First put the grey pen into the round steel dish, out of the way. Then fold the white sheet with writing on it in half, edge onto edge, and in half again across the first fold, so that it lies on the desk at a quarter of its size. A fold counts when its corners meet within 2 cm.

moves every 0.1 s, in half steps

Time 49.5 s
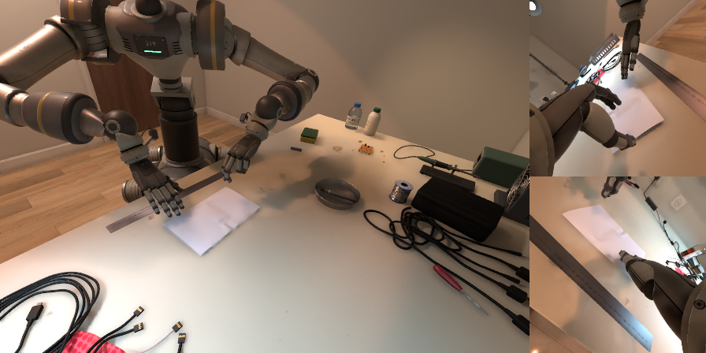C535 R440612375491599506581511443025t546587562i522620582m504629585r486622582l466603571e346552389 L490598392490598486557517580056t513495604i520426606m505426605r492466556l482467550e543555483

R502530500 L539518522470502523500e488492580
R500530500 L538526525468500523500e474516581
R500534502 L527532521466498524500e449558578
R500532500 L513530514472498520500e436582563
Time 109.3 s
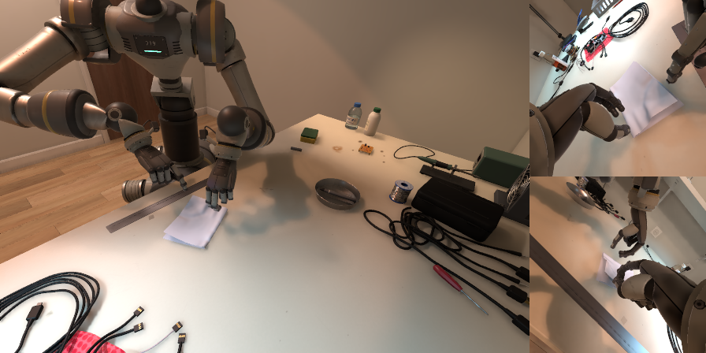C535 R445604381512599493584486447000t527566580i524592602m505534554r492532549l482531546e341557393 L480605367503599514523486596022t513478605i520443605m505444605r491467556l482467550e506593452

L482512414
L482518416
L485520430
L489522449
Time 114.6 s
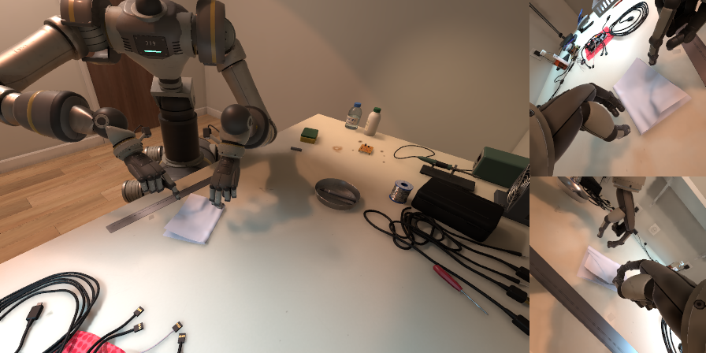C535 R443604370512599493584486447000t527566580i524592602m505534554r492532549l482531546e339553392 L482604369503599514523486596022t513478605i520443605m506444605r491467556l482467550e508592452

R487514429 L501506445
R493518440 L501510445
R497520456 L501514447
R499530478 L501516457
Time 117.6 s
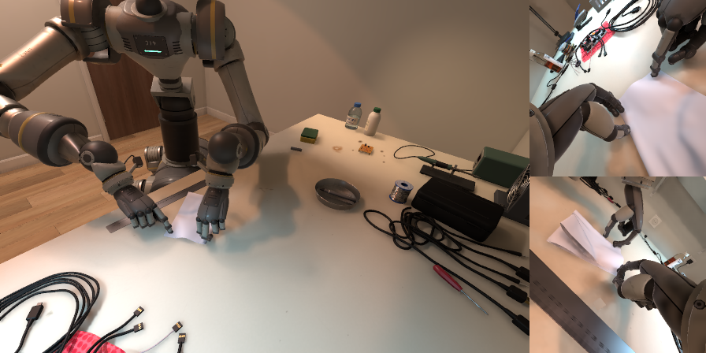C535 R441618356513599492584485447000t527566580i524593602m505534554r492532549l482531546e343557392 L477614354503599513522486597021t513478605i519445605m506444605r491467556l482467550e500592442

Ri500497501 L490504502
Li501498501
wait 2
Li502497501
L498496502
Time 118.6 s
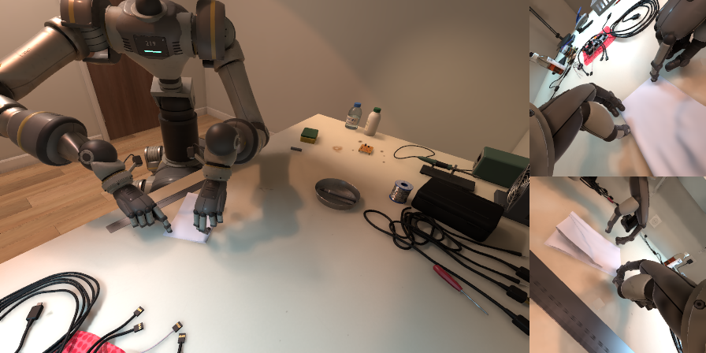C535 R441617356512599493584486447000t527566580i524590603m505534554r492532549l482531546e342556392 L476609356503599514522486597022t513478605i521442606m506444605r491467556l482467550e501592441

R498452500i500501500 L514466554
R490450502i500502499 L517476572
R482452504 L519486578e522510563
R480464502 L517496572
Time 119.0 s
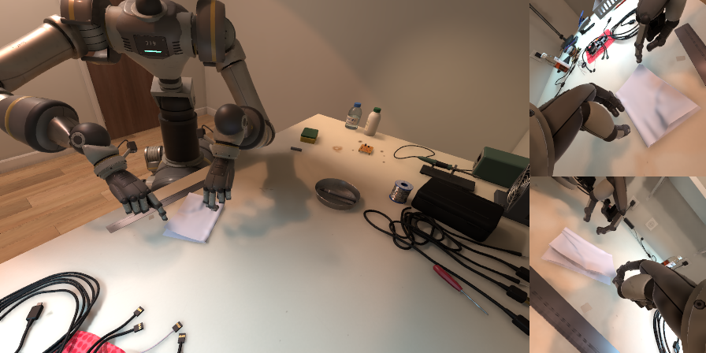C535 R439606357512599493584486447000t527566580i524591602m505534554r492532549l482531546e339550391 L480603369503599513522486597022t513478605i520443605m506444605r491467556l482467550e506593451

L513504561
L508506539
L503504516
R500500500
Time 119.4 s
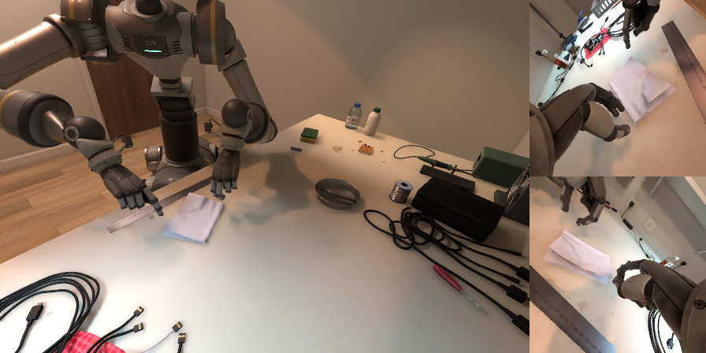C535 R437604357512599493584486447000t527566580i524592602m505534554r492532549l482531546e338549391 L482603378503599513522486597022t513478605i520443605m506444605r491467556l482467550e509594460

hold
hold
hold
R479500488 L500500500t500502500i500499500m500498500
R454498475 L498500500t500505500i500495500m500494500
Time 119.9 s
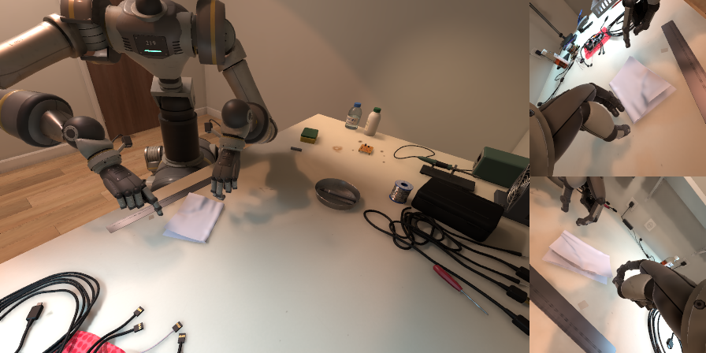C535 R436604356512599493584486447000t527566580i524592602m505534554r492532549l482531546e336548392 L482604378503599514522486597022t513478605i520443605m506443605r491467556l482467550e509594460

R432498461500502500500 L486496493496500501500t500509500i500492500m500491500
R423500457 L472494485494500501500t500509500i500491500m500491500
R428498460 L459498478492500502500t500507500
R444498469 L449500472492500502500
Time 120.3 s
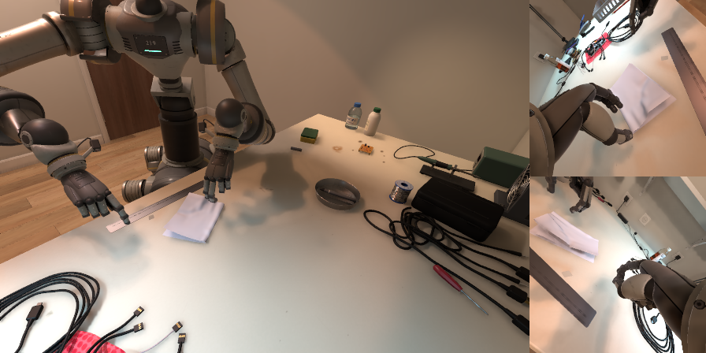C535 R421603348512599493583486447000t527566580i524592602m505534554r492532549l482531546e327543395 L477603375502599510522490597041t512487605i520434605m506434605r491467556l482467550e506595457

R470500484 L447504470492500502500
R491500494 L445506471492500502500
L445510471492500502500
L449512470492500502500
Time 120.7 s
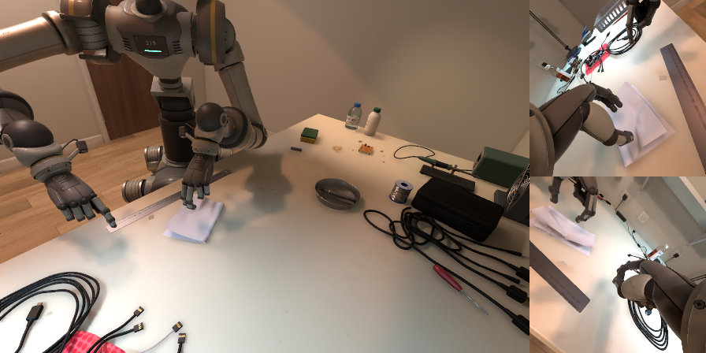C535 R417603345512599493583486447000t527566580i524592602m505534554r492532549l482531546e326541396 L465604369501600504522496597043t512489605i520433605m506433605r491467556l482467550e498597452

L458518476492498502500
L470520486492498502500
L484514493494500501500
hold
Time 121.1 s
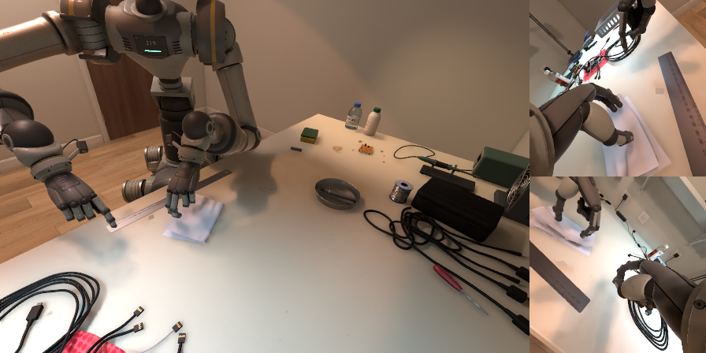C535 R417603346512599493583486447000t527566580i524592602m505534554r492532549l482531546e326542396 L458607365500600499521501598043t512489605i520433605m506433605r491467556l482467550e494599451

hold
hold
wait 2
L502500502
hold
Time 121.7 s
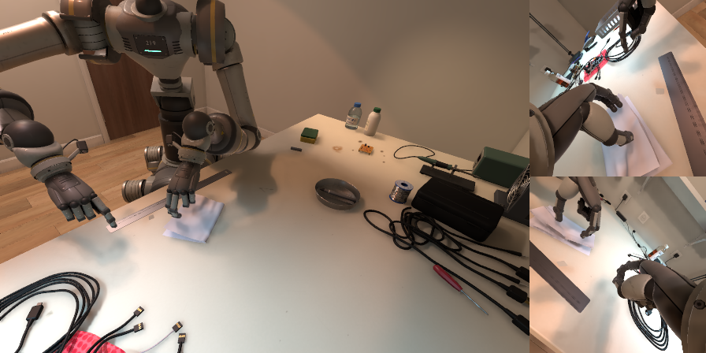C535 R417603346512599493583486447000t527566580i524592602m505534554r492532549l482531546e326542396 L458607365500600499522501598043t512489605i520433605m506433605r491467556l482467550e494599452

hold
hold
L498514498
L496526499
L496532499
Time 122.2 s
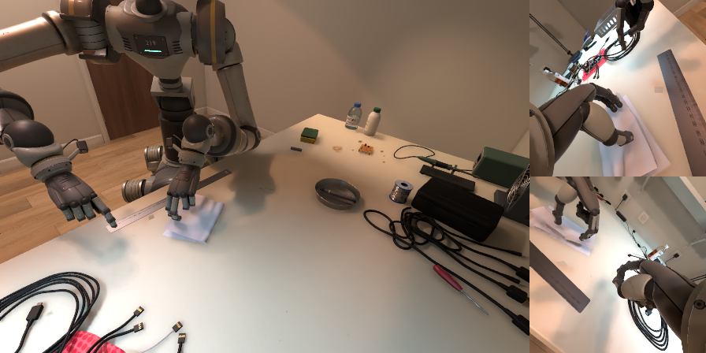C535 R417603346512599493583486447000t527566580i524592602m505534554r492532549l482531546e326542396 L458610365500600499522501598043t512489605i520433605m506433605r491467556l482467550e493599453

L500528500
L500522500
L500516500t500497500i500502500m500502500
L500510498t500495500
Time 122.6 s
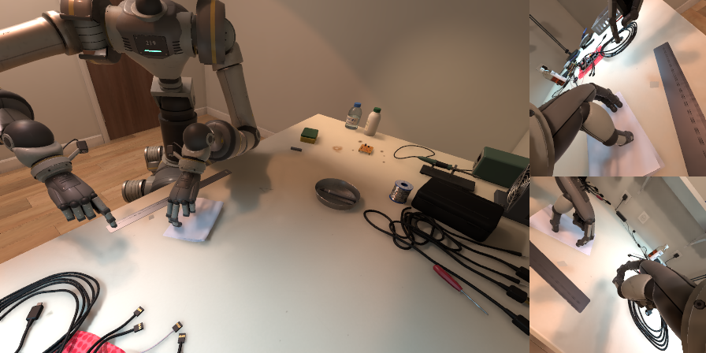C535 R417603346512599493583486447000t527566580i524592602m505534554r492532549l482531546e326541396 L458615365500600499522501598043t512489605i520433605m506433605r491467556l482467550e493600455

L499506496t501490499i499504500m499504499r500500498l500500498
L499506494
L499506494t501491499i500503500r500500497
L499506496t501492499i500503500m500503500l501500498
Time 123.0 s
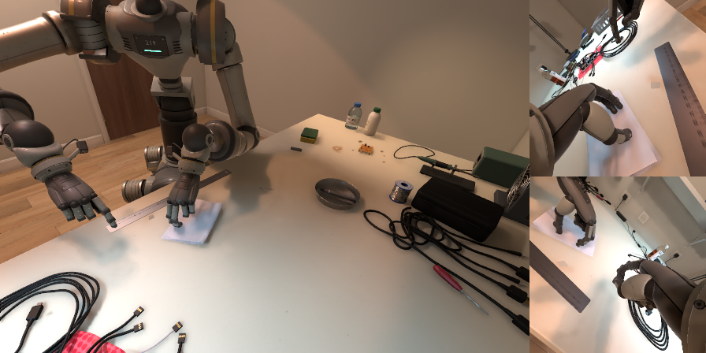C535 R417603346512599493583486447000t527566580i524592602m505534554r492532549l482531546e326542396 L457615364500600499522501598035t512485604i520436605m505437604r491467554l482467548e493599454

Lr500500498
R500500498 Lr500500498l500500498
Lt501493499i500504499m500502500r500500498l500500498
Lr500500498
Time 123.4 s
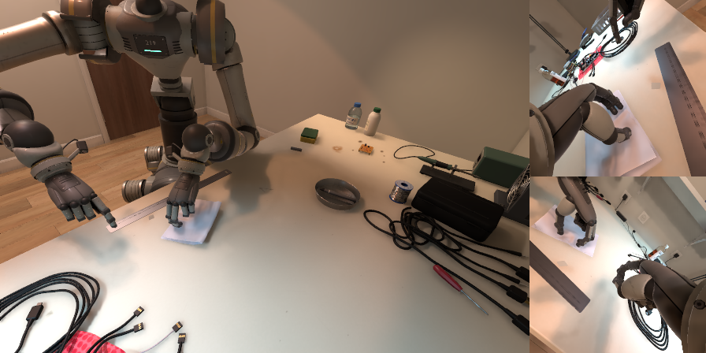C535 R417603346512599493583486447000t527566580i524592602m505534554r492532549l482531546e326542396 L457615364500600499522501598032t513483604i520437605m505439605r492467551l482467546e493599454

Lr500499498l500499498
Lt500495500i500501500l500499499
L500504498t500497500i500500501m500501500
L500496498t500498500i500499501r500499501l500500501
L500486500l500501502
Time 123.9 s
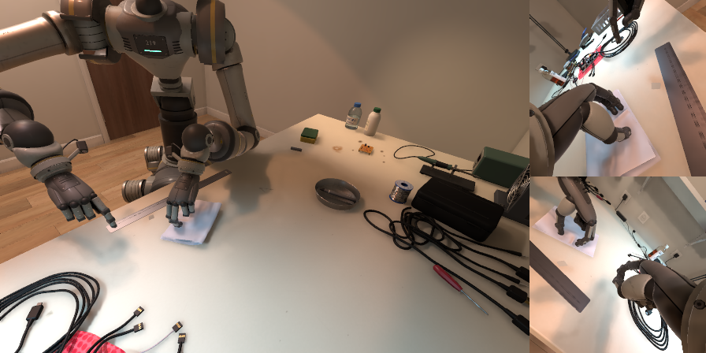C535 R417604345512599493583486447000t527566580i524592602m505534554r492532549l482531546e326542396 L457615364500600499522501598029t513481604i520439605m505439605r492466550l482466545e493599453

L503470503r500500502
L506460509r500500502l501501502
L512460526r500500503l501500502
L519466541t500503501i500499500m500498501r500501504l501500504
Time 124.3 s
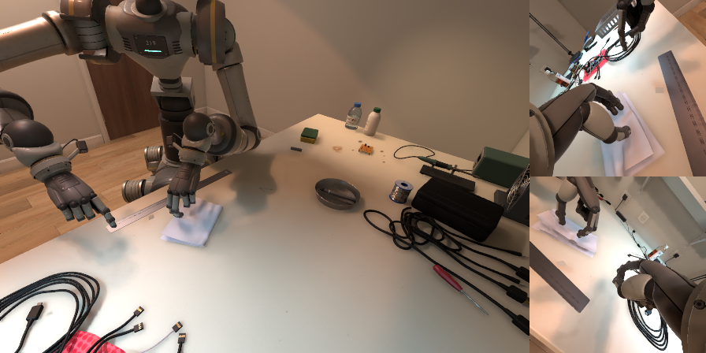C535 R417603345512599493583486447000t527566580i524592602m505534554r492532549l482531546e326541396 L459607366500600499522501598028t513480604i520439605m505440605r492466552l482467547e494599453

L522478544r500501503l500500503
L518488537r500500502
L509496523r500500501
hold
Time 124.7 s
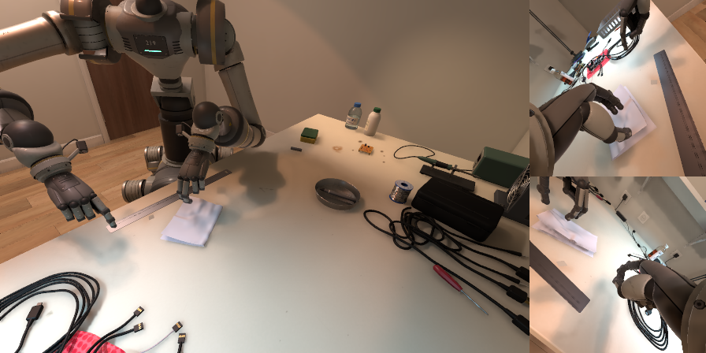C535 R417603345512599493583486447000t527566580i524592602m505534554r492532549l482531546e326541396 L462604374500600499522501598033t513483605i520438605m505438606r492466555l482467550e498599458

hold
hold
R516500519 L515500503504500499500t500495500i500504500m500504500
R533500540 L532500507508498498500t500496499i500502499m500502499
